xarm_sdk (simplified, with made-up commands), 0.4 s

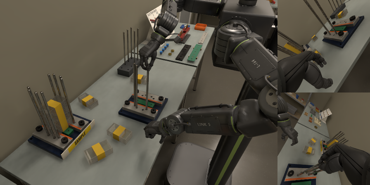R 361 220 280, 0 0 -100, 52 85 0, 0, tips 12 33 104, 19 43 105, 5 46 105, -8 36 48, -18 35 44. L 247 400 73, 0 0 -100, -96 27 0, 43, tips 13 -11 104, 20 -67 105, 5 -67 105, -8 -34 55, -18 -33 50. Base. Camera 103 882 691, 33 -72 -61, -91 -42 1
right.set_servo_cartesian([361.1, 220.4, 279.9, -180.0, -0.3, 148.7])
right.set_gripper_position(0)
right.move_thumb(11.8, 33.1, 104.2)
right.move_index(19.4, 42.8, 105.4)
right.move_middle(5.0, 45.6, 105.1)
right.move_ring(-8.5, 35.5, 48.1)
right.move_little(-17.7, 34.6, 44.2)
left.set_servo_cartesian([247.4, 399.7, 73.1, -179.8, -0.1, -105.8])
left.set_gripper_position(449)
left.move_thumb(12.9, -11.5, 104.0)
left.move_index(20.3, -66.7, 105.4)
left.move_middle(5.4, -66.6, 105.5)
left.move_ring(-8.2, -33.9, 55.2)
left.move_little(-18.2, -33.0, 49.7)
base.move(0.0, 0.0, 0.0)

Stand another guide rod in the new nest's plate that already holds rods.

right.set_servo_cartesian([360.0, 219.9, 275.3, -179.9, -0.3, 148.8])
right.move_thumb(12.1, 39.2, 102.3)
right.move_index(18.7, 39.8, 104.1)
right.move_middle(4.7, 41.8, 103.4)
right.move_ring(-8.6, 34.7, 48.9)
right.move_little(-17.6, 34.6, 44.3)
left.set_servo_cartesian([247.5, 399.8, 73.1, -179.7, 0.0, -105.8])
left.set_gripper_position(447)
left.move_thumb(12.8, -11.5, 104.0)
left.move_little(-18.1, -33.0, 49.5)
base.move(0.1, 0.1, 0.0)
